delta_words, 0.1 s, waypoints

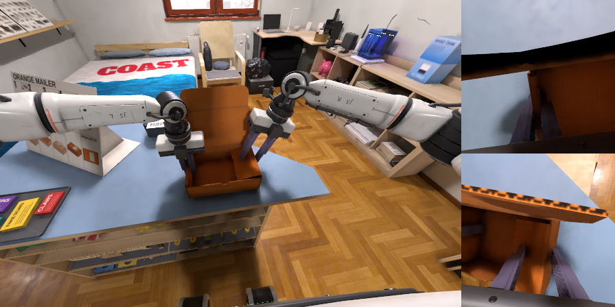R 67 402 373, -36 93 -6, 92 37 14, 48. L -143 454 343, 0 100 0, 99 0 16, 9. Base. Head -6 46. Camera 471, 0 72 69, 100 0 0

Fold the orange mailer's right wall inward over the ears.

R left 1 down 13 tipaway 2 tipright 9 close 4 L down 6 near 1 tipnear 1 close 2 B500500500 E497499
